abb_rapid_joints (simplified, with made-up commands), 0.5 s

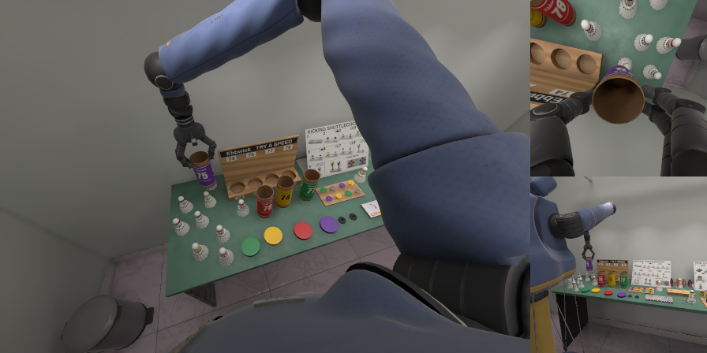R joints 113 10 -118 97 -64 19 78, 757 76 291, 1 0 -100, -14 99 0, 71, tips 0 -49 177, 15 45 178, -15 45 178. Torso joints 780. Base. Camera 133 -26 814, 63 -20 -75, -30 -95 0
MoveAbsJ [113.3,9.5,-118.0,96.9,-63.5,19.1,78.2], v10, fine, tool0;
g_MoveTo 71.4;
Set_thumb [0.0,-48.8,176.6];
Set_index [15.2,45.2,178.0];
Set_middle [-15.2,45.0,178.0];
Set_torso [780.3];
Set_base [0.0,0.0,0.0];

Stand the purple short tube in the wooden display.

MoveAbsJ [116.1,17.7,-122.6,104.0,-60.8,17.7,61.1], v200, fine, tool0;
g_MoveTo 56.4;
Set_thumb [0.0,-38.3,175.5];
Set_index [15.2,36.5,177.0];
Set_middle [-15.2,36.3,177.0];
Set_torso [779.1];
